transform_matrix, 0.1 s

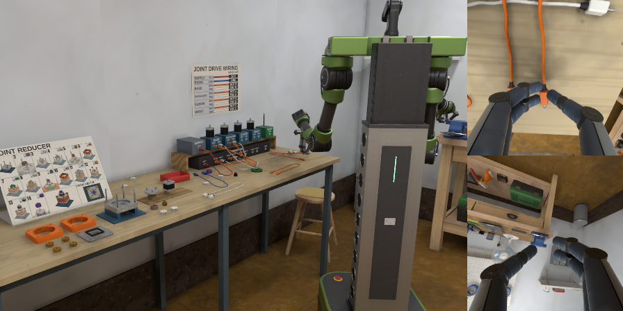R 494 -494 1091, 69 -41 -60, 33 91 -23, 24, tips 0 -21 145, 12 20 147, -12 20 146. L 605 279 862, -3 -3 -100, 75 -66 0, 7, tips 0 11 143, 12 -13 145, -12 -13 146. Base. Camera -1920 599 1443, 97 5 -24, 5 -100 0
right matrix: -0.639 0.335 0.693 0.494 0.037 0.913 -0.407 -0.494 -0.769 -0.234 -0.596 1.091; gripper: 0.024; thumb: 0.000 -0.021 0.145; index: 0.012 0.020 0.147; middle: -0.012 0.020 0.146
left matrix: 0.658 0.753 -0.028 0.605 0.752 -0.658 -0.035 0.279 -0.045 0.002 -0.999 0.862; gripper: 0.007; thumb: 0.000 0.011 0.143; index: 0.012 -0.013 0.145; middle: -0.012 -0.013 0.146
base: 0.000 0.000 0.000

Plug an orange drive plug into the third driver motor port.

right matrix: -0.639 0.335 0.693 0.494 0.038 0.913 -0.407 -0.495 -0.769 -0.234 -0.596 1.091; gripper: 0.025; index: 0.012 0.021 0.147; middle: -0.012 0.020 0.147
left matrix: 0.614 0.787 0.056 0.605 0.789 -0.608 -0.091 0.279 -0.037 0.100 -0.994 0.887; gripper: 0.000; thumb: 0.000 0.001 0.139; index: 0.012 -0.004 0.142; middle: -0.012 -0.003 0.142
